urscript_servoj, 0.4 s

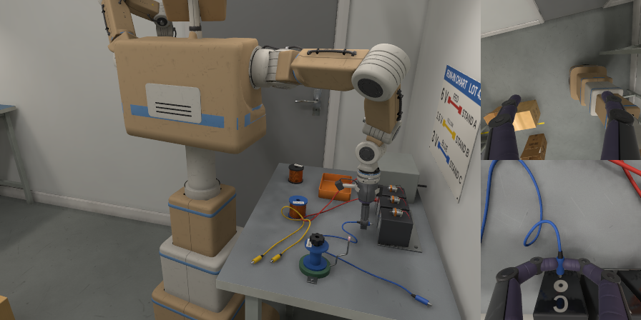R joints 73 121 -126 121 -40 -18 72, 25 -543 36, 0 -4 -100, 99 13 0, 5, tips 0 -12 129, 0 10 129. L joints -22 145 21 114 -55 39 -122, 342 376 323, 0 0 -100, 0 -100 0, 126, tips 0 75 146, 0 -74 147. Torso joints 605. Base. Camera -893 -613 604, 82 42 -39, 45 -89 -1
servoj([1.2731, 2.1190, -2.1927, 2.1181, -0.6974, -0.3078, 1.2589]) # right
rq_move(246) # right
set_thumb([0.000, -0.012, 0.129]) # right
set_index([0.000, 0.010, 0.129]) # right
servoj([-0.3792, 2.5246, 0.3681, 1.9816, -0.9583, 0.6823, -2.1330]) # left
rq_move(0) # left
set_thumb([0.000, 0.075, 0.146]) # left
set_index([0.000, -0.074, 0.147]) # left
set_torso([0.605])
set_base([0.000, 0.000, 0.0000])

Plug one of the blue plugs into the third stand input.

servoj([1.2657, 2.1213, -2.1655, 2.0625, -0.6944, -0.2538, 1.2169]) # right
rq_move(255) # right
set_thumb([0.000, 0.002, 0.120]) # right
set_index([0.000, -0.012, 0.115]) # right
